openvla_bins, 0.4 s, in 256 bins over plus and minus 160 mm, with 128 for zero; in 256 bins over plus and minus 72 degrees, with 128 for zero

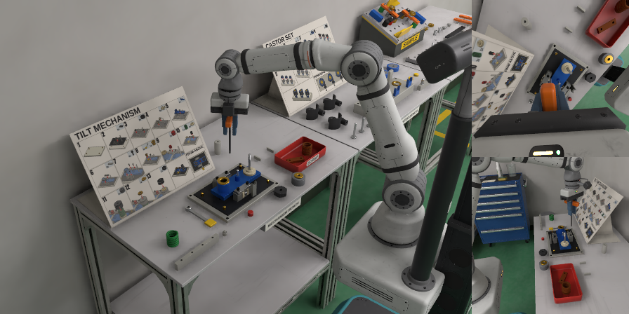R -18 -82 1664, 0 82 58, 99 7 -9, 17. Camera 1081, 0 -82 -57

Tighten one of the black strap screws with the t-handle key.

144 168 79 128 107 114 1
